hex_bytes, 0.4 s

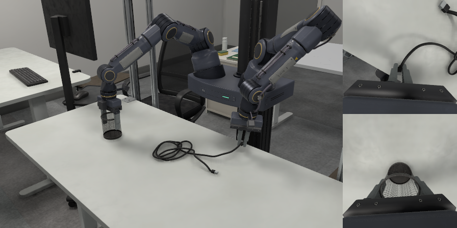R -286 621 1305, -3 100 -3, 72 0 -69, 79. L 243 634 1122, -9 99 15, -98 -11 17, 11. Camera 679, -2 41 91, 100 4 0

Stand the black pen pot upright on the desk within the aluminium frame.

7F17FF752800800800617800800800800800800FFF
